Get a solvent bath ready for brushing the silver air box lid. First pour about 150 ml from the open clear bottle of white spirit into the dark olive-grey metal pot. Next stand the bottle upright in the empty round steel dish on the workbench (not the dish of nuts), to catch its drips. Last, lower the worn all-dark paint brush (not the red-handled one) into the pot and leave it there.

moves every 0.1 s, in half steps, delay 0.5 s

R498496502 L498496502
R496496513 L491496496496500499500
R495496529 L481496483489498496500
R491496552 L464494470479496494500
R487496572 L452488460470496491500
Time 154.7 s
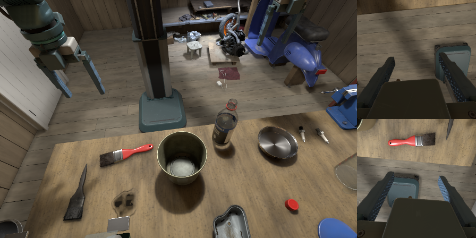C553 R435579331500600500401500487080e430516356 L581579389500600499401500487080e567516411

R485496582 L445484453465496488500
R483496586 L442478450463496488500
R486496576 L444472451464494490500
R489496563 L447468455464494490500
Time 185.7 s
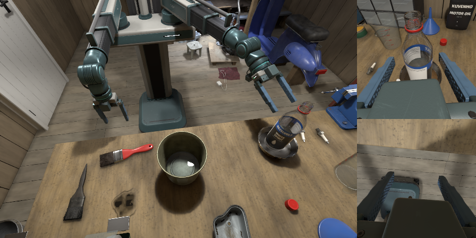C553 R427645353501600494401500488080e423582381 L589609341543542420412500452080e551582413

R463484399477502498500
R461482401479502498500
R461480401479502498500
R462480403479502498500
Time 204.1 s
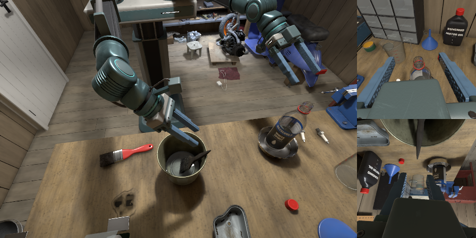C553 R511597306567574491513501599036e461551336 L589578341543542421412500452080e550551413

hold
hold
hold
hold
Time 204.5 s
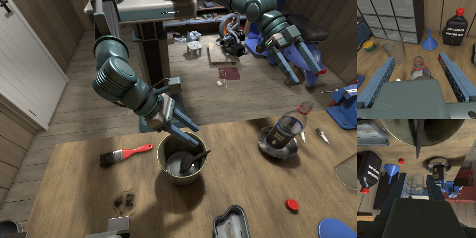C553 R511597306567574491513501599036e461551336 L589578341543542421412500452080e550551413

hold
hold
hold
hold
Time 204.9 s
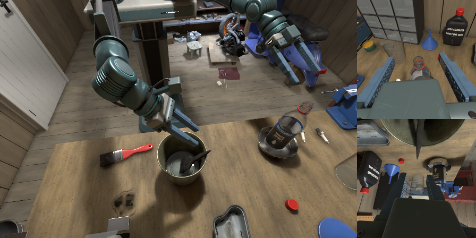C553 R511597306567574491513501599036e461551336 L589578341543542421412500452080e550551413

hold
hold
hold
hold
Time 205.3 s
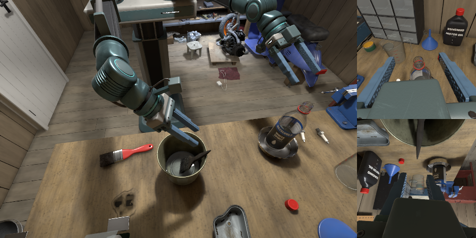C553 R511597306567574491513501599036e461551336 L589578341543542421412500452080e550551413

done
